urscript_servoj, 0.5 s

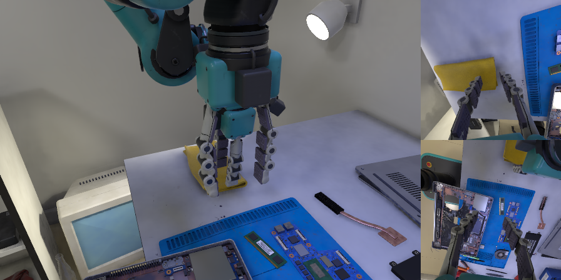R joints -21 24 132 0 90 -69, 486 -8 165, 0 0 -100, 100 0 0, 60. L joints -8 42 147 -11 91 8, 541 160 55, 0 19 -98, 0 -98 -19, 43. Torso joints 122. Camera 348 -305 403, 29 82 -49, 94 -35 -4
servoj([-0.3595, 0.4144, 2.3094, -0.0011, 1.5675, -1.2099]) # right
rq_move(123) # right
servoj([-0.1325, 0.7298, 2.5687, -0.1933, 1.5937, 0.1329]) # left
rq_move(160) # left
set_torso([0.122])

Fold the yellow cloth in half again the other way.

servoj([-0.1369, 0.8022, 2.6311, -0.1933, 1.5902, 0.1094]) # left
